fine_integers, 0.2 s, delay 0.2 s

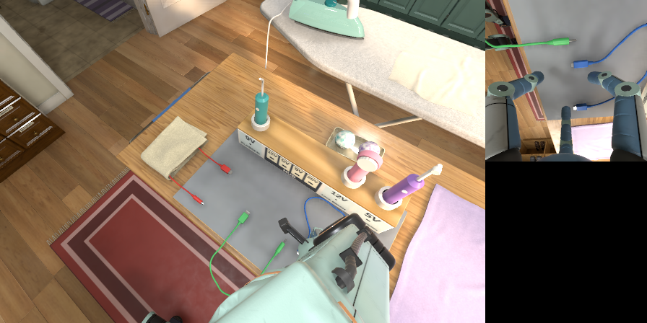R 479 -235 72, 0 0 -100, 73 -68 0, 77, tips 0 -47 147, 40 23 147, -40 23 147. Base. Camera 379 -141 661, 37 25 -89, 51 -86 -3
47866,-23460,7193,-28795,-12488,0,7711,0,-4731,14666,3988,2321,14666,-4002,2311,14662,0,0,0

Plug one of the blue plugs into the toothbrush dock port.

48705,-23054,6867,-30184,-8575,15,5532,0,-3566,14576,2712,1599,14547,-2726,1588,14543,0,0,0
